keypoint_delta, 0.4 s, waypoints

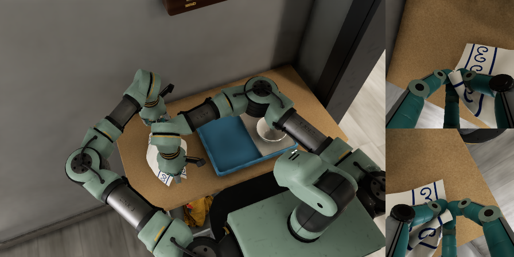R -103 926 423, 1 100 -4, -69 -2 -73, 0, tips 0 -11 145, 5 1 142, -5 2 143. L -181 900 621, -6 99 15, 97 9 -22, 2, tips 0 16 146, 5 2 148, -4 2 148. Base. Camera 1006, -4 84 54, 100 5 0

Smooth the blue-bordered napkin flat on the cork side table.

R502500495522500522478499476t500527481i471485474m530484473 L499497503512502497486499502t500487494i476509484m522509485 B500500500
